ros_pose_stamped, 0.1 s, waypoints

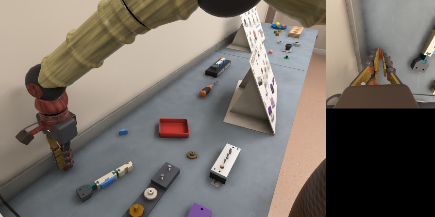R 834 -30 35, 10 -4 -99, -94 32 -11, 7. Camera 456 343 537, 19 -81 -56, -97 -24 2
pose: {position: {x: 0.8343, y: -0.0295, z: 0.0345}, orientation: {x: -0.582, y: 0.812, z: -0.045, w: 0.031}}
gripper: {position: 0.0075}

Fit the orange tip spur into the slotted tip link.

pose: {position: {x: 0.8337, y: -0.0298, z: 0.0545}, orientation: {x: -0.582, y: 0.811, z: -0.045, w: 0.033}}
gripper: {position: 0.0000}
